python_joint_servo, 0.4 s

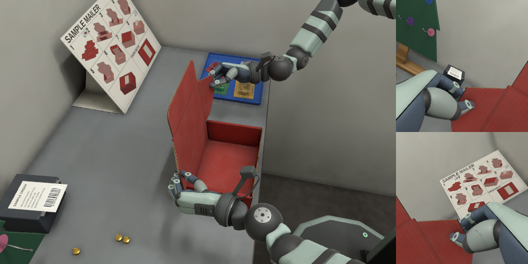R joints 84 48 48 101 -42 36 -16, 610 -162 942, 60 77 -23, 79 -61 0, 0, tips 14 34 104, 18 44 105, 6 43 105, -10 43 103. L joints 80 49 55 98 -37 31 -16, 618 160 942, 56 -80 -23, -82 -57 0, 0, tips 14 -34 104, 18 -44 106, 5 -43 105, -10 -43 102. Torso joints 748. Base. Camera 507 538 1504, 13 -67 -73, -98 -21 2
right.servo_j([1.458, 0.836, 0.843, 1.761, -0.728, 0.634, -0.277])
right.gripper.move(0.000)
right.move_thumb(0.014, 0.034, 0.104)
right.move_index(0.018, 0.044, 0.105)
right.move_middle(0.006, 0.043, 0.105)
right.move_ring(-0.010, 0.043, 0.103)
left.servo_j([1.405, 0.861, 0.951, 1.718, -0.641, 0.535, -0.278])
left.gripper.move(0.000)
left.move_thumb(0.014, -0.034, 0.104)
left.move_index(0.018, -0.044, 0.106)
left.move_middle(0.005, -0.043, 0.105)
left.move_ring(-0.010, -0.043, 0.102)
torso.move(0.748)
base.move(0.000, 0.000, 0.000)

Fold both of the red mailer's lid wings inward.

right.servo_j([1.397, 0.757, 0.859, 1.833, -0.912, 0.906, -0.431])
right.move_thumb(0.016, 0.058, 0.091)
right.move_index(0.016, 0.029, 0.097)
right.move_middle(0.004, 0.033, 0.100)
right.move_ring(-0.009, 0.038, 0.100)
left.servo_j([1.351, 0.797, 0.967, 1.804, -0.790, 0.809, -0.401])
left.move_thumb(0.016, -0.060, 0.091)
left.move_index(0.016, -0.026, 0.097)
left.move_middle(0.004, -0.036, 0.101)
left.move_ring(-0.010, -0.038, 0.101)
